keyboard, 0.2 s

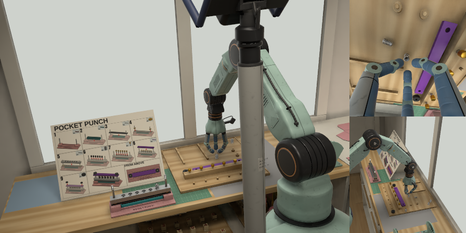R 129 728 1342, 0 100 0, -6 0 -100, 19, tips 0 -18 146, 15 9 147, -16 9 147. Base. Camera 787, -3 38 92, 100 7 0

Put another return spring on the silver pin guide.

> d5 f2 w3
